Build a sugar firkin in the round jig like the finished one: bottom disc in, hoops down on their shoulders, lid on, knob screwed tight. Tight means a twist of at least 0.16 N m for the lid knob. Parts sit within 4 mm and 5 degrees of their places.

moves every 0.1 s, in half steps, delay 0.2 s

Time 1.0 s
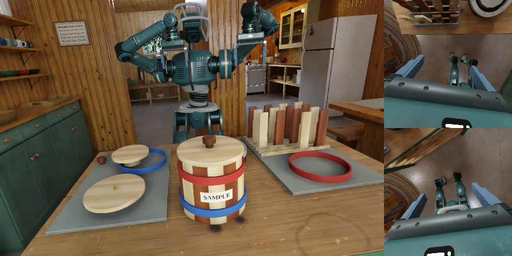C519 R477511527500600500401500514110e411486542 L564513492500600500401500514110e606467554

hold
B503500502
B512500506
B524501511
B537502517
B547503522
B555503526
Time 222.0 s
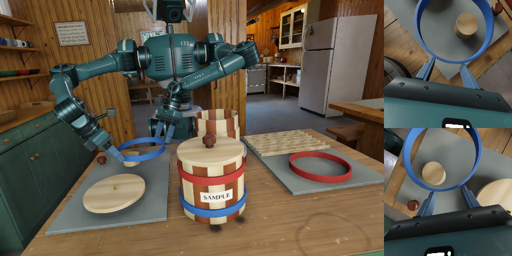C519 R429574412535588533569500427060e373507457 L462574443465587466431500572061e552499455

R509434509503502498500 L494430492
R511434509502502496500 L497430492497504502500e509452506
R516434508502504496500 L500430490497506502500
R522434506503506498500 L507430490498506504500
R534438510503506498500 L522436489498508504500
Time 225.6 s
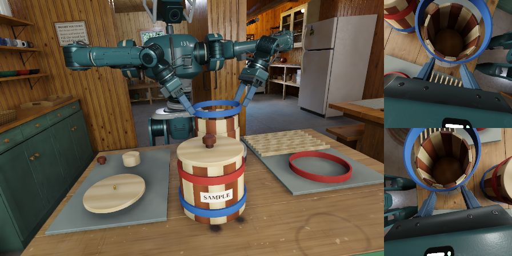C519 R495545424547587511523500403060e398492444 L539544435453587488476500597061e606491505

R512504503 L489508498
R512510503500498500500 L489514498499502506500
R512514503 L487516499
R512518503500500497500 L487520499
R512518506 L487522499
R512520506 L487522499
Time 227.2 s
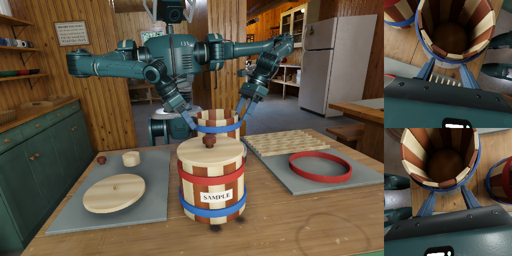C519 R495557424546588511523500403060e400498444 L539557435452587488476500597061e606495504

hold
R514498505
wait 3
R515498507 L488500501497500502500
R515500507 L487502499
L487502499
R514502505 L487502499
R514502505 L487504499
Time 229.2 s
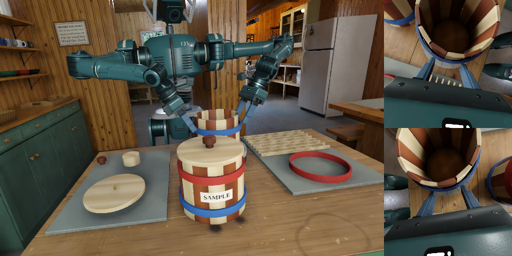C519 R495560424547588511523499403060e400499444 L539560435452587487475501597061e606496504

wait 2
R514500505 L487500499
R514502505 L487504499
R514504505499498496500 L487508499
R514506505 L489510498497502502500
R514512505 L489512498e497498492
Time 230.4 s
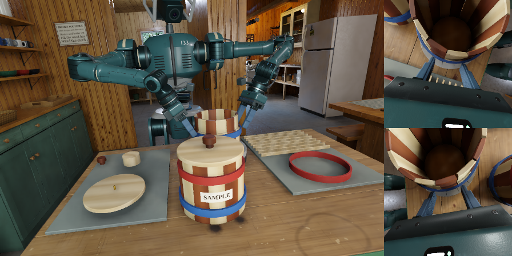C519 R495565424547588510523498403060e400501444 L539564435453587487476502597061e605496503

R514516505 L488518501
R514516505 L488518501
R512516503 L487518499
R512516503 L486518498
R511516505 L486518498
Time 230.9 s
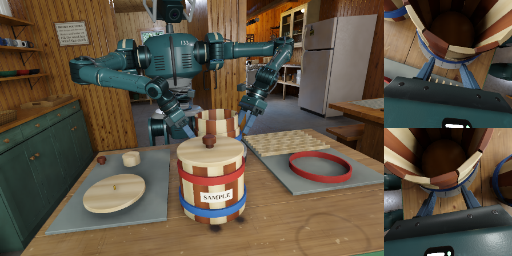C519 R496570424547588510523498403060e401504444 L540570435453587486476502597061e605498503

R512516506 L486518498
R512516506 L486518498
R512516503 L487516499
R514516505 L487516499
R514514505 L487514499
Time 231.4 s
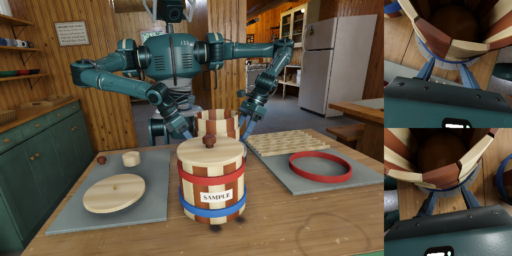C519 R495576424547588510523498403060e401507444 L539575435453587487476502597061e604500501

R514510505 L487510499
R515508504 L489508498
R515506504 L489506498
R512504503 L487506499
hold
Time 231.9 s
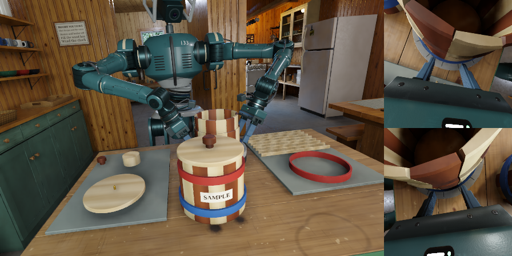C519 R495579424547588510523498403060e402509444 L540578435453587486476502597061e604501501

R512500503 L489502498
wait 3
R511498505
R510498503 L492498499
R504498502 L494498499
R498496501 L501496502
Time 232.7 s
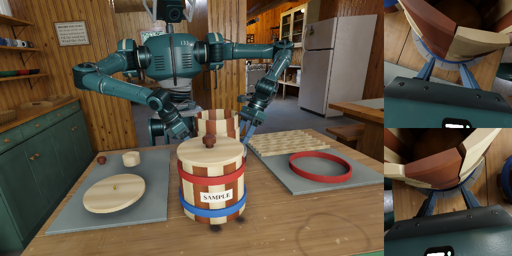C519 R495580424547588510523498403060e402510445 L540579435452587486476502597061e604502500

R486490498 L514492505
R469482495 L529482506
R457462489 L545460504502498499500
R453446487500500500540 L558444498502496496466e512474531
R455434486500500500540 L568456481507492485500
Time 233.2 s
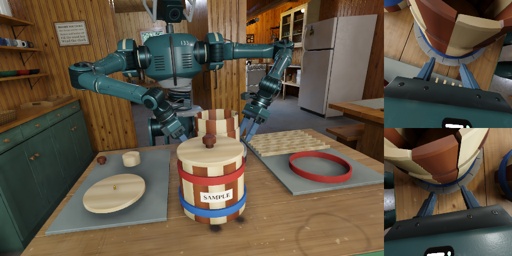C519 R491577424548587510523498403060e398509445 L544576436452586486476502597060e605501503

R460430489502500499540 L575478461511488477500
R467426492503498500538 L573496447513484473500
R474422494 L572506443513482471500
R478422496 L571508444512482469500
R480426497502500499500 L569508445512482469500
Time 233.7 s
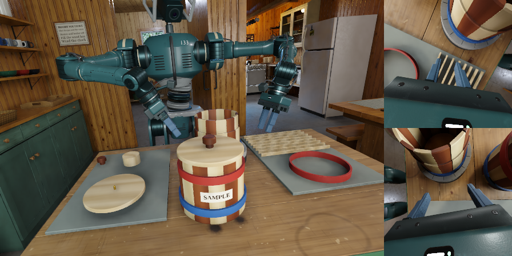C519 R480556421548587511524499403099e386498448 L564569426471595490465499593026e604496500

R483434497 L569510445512482469500e464488437
R486444498503500500500 L567516449513482471500
R490458497 L552536463510486476500
R493474497 L532554477506492484500
R498484497 L515548487503496493500
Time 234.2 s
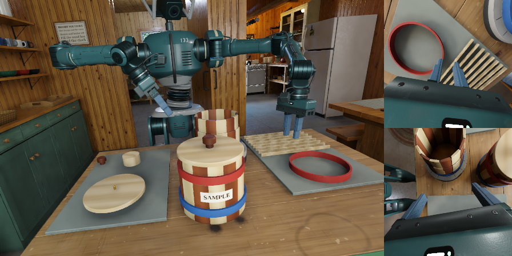C519 R476541420548587512524500403110e383491450 L580572414495600498451499587026e597494487

L504534495
L498522501
L498514501
hold
hold
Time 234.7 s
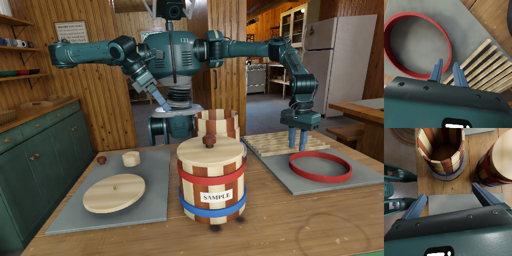C519 R475538420548587512524500403110e383489450 L583582411500600500449500586026e592499481

L500500500
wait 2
L500504503
L498510504
L496514505
L496518505
L498520504
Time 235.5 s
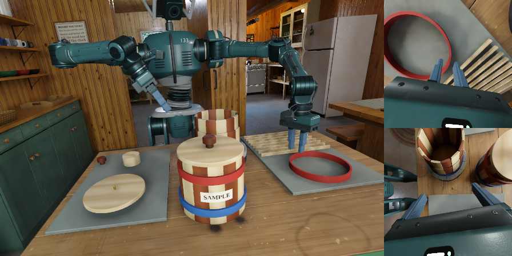C519 R475538420548587512524500403110e383489450 L583584412500600500449500586026e592500481

L501520502
L500516500
L500512500
L500508500
hold
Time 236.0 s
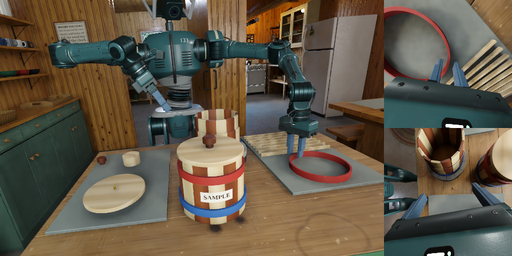C519 R475538420548587512524500403110e383489450 L583588413500600500449500586026e591503481

hold
L500498500499500498474
hold
L500500500500500500500
hold
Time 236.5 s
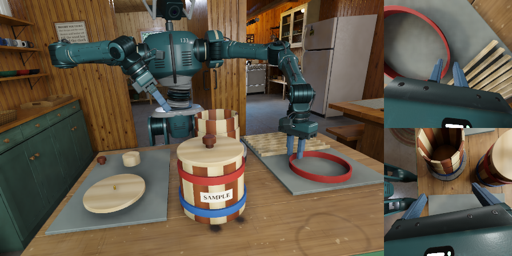C519 R475538420548587512524500403110e383489450 L583589413500600500449500586022e591503481

hold
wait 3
L500496500
L500492500
L502484499
L500478500
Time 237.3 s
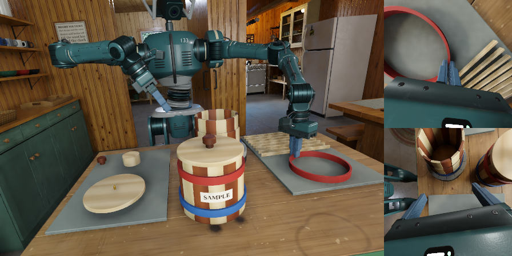C519 R475538420548587512524500403110e383489450 L582589413500600500449500586005e592503481

L500466500
L498452501
L497436502
L492426503e511462512
Re500500500 L483426507
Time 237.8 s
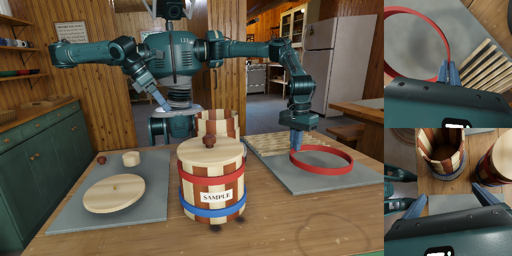C519 R475538420548587512524500403110e383489450 L582581413500600500449500586005e593499483

L469432512e508466511
Re498508501 L457440519
L447440519e506470508
L446450524
L445448520
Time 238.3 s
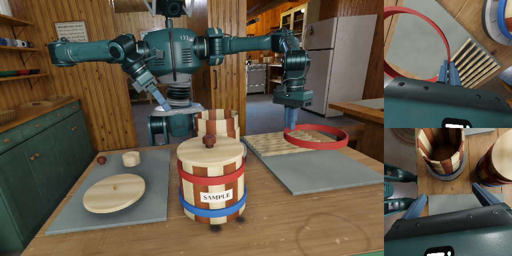C519 R475538420548587512524500403110e383489450 L575561416500600500449501586005e597490487

L446454524
L444450525
L443450527
L443454527e493476497
L439462529
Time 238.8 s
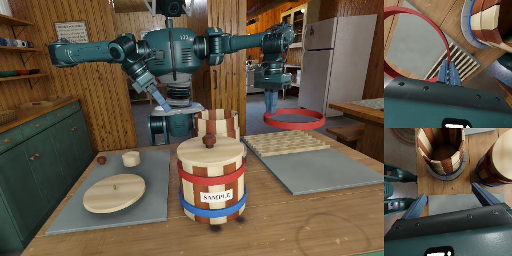C519 R475538420548587512524500403110e383489450 L560547422500600500449500586005e597484488

L436470531
L433480534
L431492535
L427498533e479488478
Re498496501 L426500531
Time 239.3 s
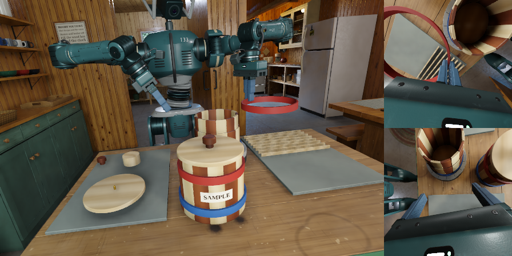C519 R475538420548587512524500403110e383490450 L545540430500600500449500586005e595481486

L427502533
L427500533
L430502533
L432502532
L436502531
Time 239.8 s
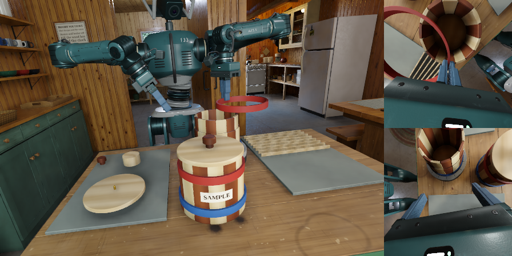C519 R475538420548587512524500403110e383489450 L525539439500600500449500586005e589478479

L441502528
L454502521
L467502516e478490486
L480500510
L487498507
